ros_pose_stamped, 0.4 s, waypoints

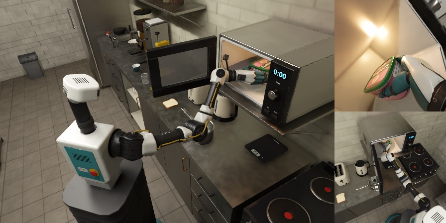R 596 -671 542, 78 -62 -6, -62 -78 3, 96, tips 15 -4 125, 20 112 118, 4 110 124, -13 108 122, -30 104 103. Camera -570 -602 1145, 74 30 -61, 31 -95 -10
pose: {position: {x: 0.5964, y: -0.6707, z: 0.5424}, orientation: {x: 0.689, y: -0.231, z: 0.645, w: 0.237}}
gripper: {position: 0.0960}
thumb: {thumb_x: 0.0153, thumb_y: -0.0038, thumb_z: 0.1251}
index: {index_x: 0.0198, index_y: 0.1124, index_z: 0.1185}
middle: {middle_x: 0.0041, middle_y: 0.1098, middle_z: 0.1242}
ring: {ring_x: -0.0128, ring_y: 0.1080, ring_z: 0.1215}
little: {little_x: -0.0296, little_y: 0.1036, little_z: 0.1028}

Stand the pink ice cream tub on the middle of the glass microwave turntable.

pose: {position: {x: 0.5948, y: -0.6706, z: 0.5392}, orientation: {x: 0.690, y: -0.232, z: 0.643, w: 0.237}}
gripper: {position: 0.0851}
thumb: {thumb_x: 0.0138, thumb_y: 0.0242, thumb_z: 0.1261}
index: {index_x: 0.0197, index_y: 0.1078, index_z: 0.1199}
middle: {middle_x: 0.0049, middle_y: 0.0938, middle_z: 0.1262}
ring: {ring_x: -0.0126, ring_y: 0.1034, ring_z: 0.1229}
little: {little_x: -0.0287, little_y: 0.1014, little_z: 0.1039}
